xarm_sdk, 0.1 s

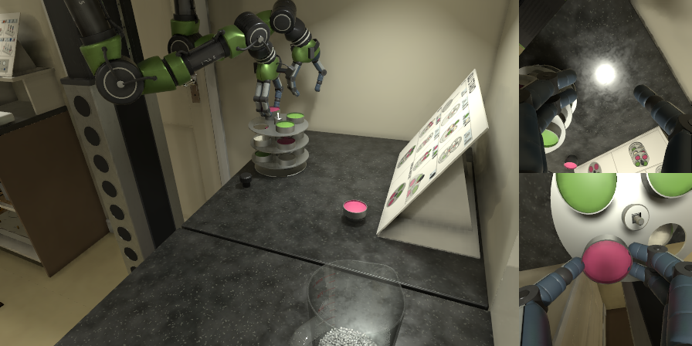R 353 142 1028, 1 -1 -100, -11 -99 1, 45, tips 0 -31 145, 12 32 146, -12 31 146. L 410 300 1045, 0 0 -100, 71 70 0, 60, tips 0 39 145, 12 -38 146, -12 -38 147. Base. Camera 771 -762 1353, -41 78 -48, 90 43 -7
right.set_servo_cartesian([353.2, 142.1, 1027.7, 179.5, -0.6, -6.4])
right.set_gripper_position(302)
right.move_thumb(0.0, -30.8, 144.9)
right.move_index(11.5, 31.6, 146.4)
right.move_middle(-11.5, 30.7, 146.3)
left.set_servo_cartesian([410.4, 299.7, 1045.3, 179.9, 0.0, 134.6])
left.set_gripper_position(407)
left.move_thumb(0.0, 39.4, 145.2)
left.move_index(11.5, -38.0, 146.4)
left.move_middle(-11.5, -38.1, 146.7)
base.move(0.0, 0.0, 0.0)

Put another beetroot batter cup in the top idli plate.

right.set_servo_cartesian([352.3, 142.2, 1019.1, 179.5, -0.5, -6.4])
right.set_gripper_position(202)
right.move_thumb(0.0, -18.7, 142.4)
right.move_index(11.5, 21.7, 144.6)
right.move_middle(-11.5, 20.0, 144.2)
left.set_servo_cartesian([410.5, 299.8, 1045.2, 179.9, 0.0, 134.6])
left.set_gripper_position(411)
left.move_thumb(0.0, 38.8, 145.2)
left.move_index(11.5, -38.3, 146.4)
left.move_middle(-11.5, -38.9, 146.7)
base.move(0.1, 0.1, 0.0)
